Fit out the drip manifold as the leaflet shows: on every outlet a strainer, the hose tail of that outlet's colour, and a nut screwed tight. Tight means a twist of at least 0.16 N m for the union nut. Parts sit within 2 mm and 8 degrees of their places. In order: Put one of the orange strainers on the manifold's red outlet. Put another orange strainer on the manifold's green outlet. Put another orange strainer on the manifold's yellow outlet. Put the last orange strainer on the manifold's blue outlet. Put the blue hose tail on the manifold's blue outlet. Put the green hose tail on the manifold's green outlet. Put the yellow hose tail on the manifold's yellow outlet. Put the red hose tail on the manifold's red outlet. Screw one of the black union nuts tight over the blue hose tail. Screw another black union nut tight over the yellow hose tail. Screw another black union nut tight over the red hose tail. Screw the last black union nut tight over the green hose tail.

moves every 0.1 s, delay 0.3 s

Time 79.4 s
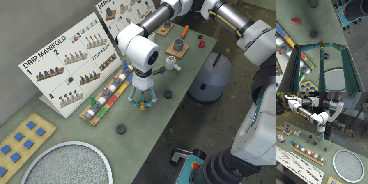C555 R507680360501600500496500400008t500489698i509505699m491505699e559601431

R462481547500514500500
R462483547501514501500
R464487546501514501500
R466491543501513501500
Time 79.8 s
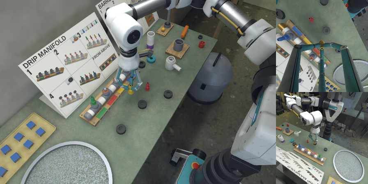C555 R492672378501600499478500403008t500489698i509505699m491505699e562599432

R472499535501512500500
R479505526501510500500
R487509515
R494509507501503501500
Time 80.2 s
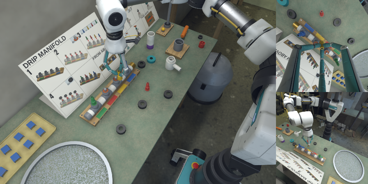C555 R481668392500600499464499407008t500489698i509505699m491505699e561598431

R498506501
R500503499
hold
hold
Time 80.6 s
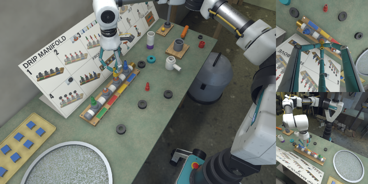C555 R476671399501600500456500410008t500489698i509505699m491505699e559600430

hold
R500503499
R501507499
R501511499
R501511499500499500500
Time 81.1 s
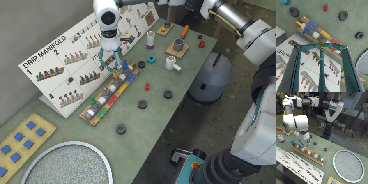C555 R475672399500600500456500410008t500489698i509505699m491505699e559600430

R501511499500493500500
R500509498500487500500
R500507498500482500500e499503500
R500504498500481500500
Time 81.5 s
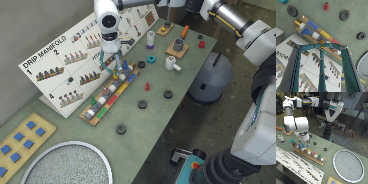C555 R476675399500600500457500410008t500489698i509505699m491505699e559602431

R500502499500486500500
hold
Rt500508498i487492495m514491494
hold
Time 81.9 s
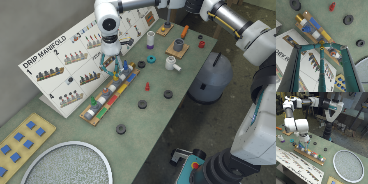C555 R475678399500600500475500403008t500489698i509505699m491505699e559603431

hold
R501499498500498500500t500505498i494496497m507496497
R501499498500497500500t500501499i500501500m500501500
R501499498500496500500t500500499i501501500m499501500
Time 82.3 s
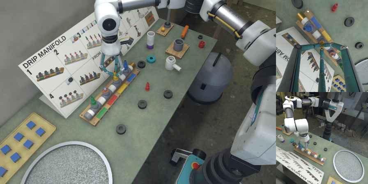C555 R475678399500600500479500402008t500488699i509505699m491504699e559603431

R500498499501496500500t500499500i501501500m499501500
R500494499t500498500i502501500m499501500
R501487499500500500500t500497500i502501500m498501500
R502476498500502500500t500494500i506503500m494504500
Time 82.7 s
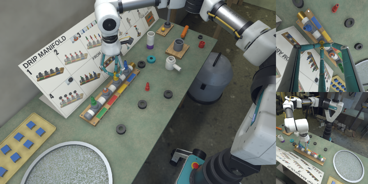C555 R476678399500600500482500402011t500488698i510506699m490506700e559603431

R507468498500503500500t500495501i505503500
R522470497500504500500
R539478496500504500500
R552494497500504500500m499500500
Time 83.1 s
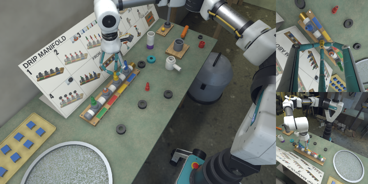C555 R476673399500600500482500402021t500482699i515508699m485509700e559601431

R556506497500504500500
R556518496
R554525495500503499500
R550529495500504499500
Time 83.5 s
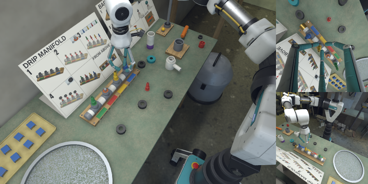C555 R488668398500600500478500403026t500481700i517510699m483510700e567598436

R544530496500504499500e533512515
R534529496500504499500
R525527497
R514521497
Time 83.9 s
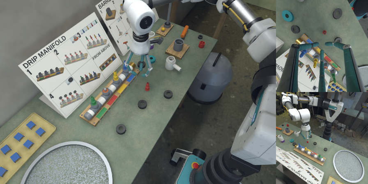C555 R506676398500600501474500404026t500481700i517510699m483510700e580601443

R507515498
R502508498
hold
hold
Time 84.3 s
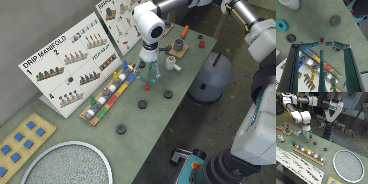C555 R514685397500600500471500404026t500481700i517510699m483510700e587605446

hold
hold
R500504498
R500509498
R500515498
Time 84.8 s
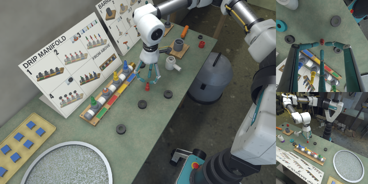C555 R514687397500600500471500404026t500481700i517510699m483510700e587606446

R500517498
R501516498
R501514499
R500511499
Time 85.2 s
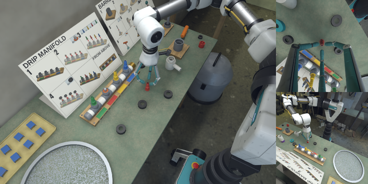C555 R514689397500600500471500404026t500481700i517510699m483510700e587607446

R500507499
R500504499
hold
hold
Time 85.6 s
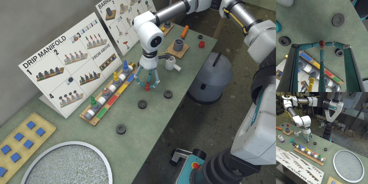C555 R514695397500600500471500404026t500481700i517510699m483510700e586609446

hold
R501499498500502500500t500503500i498499500m503498500
R501499498500503500500t500505500i496498500m505497500
R501499498500504500500t500505500i496498500m505497500
R500499499500504500500t500505500i496498500m505497500
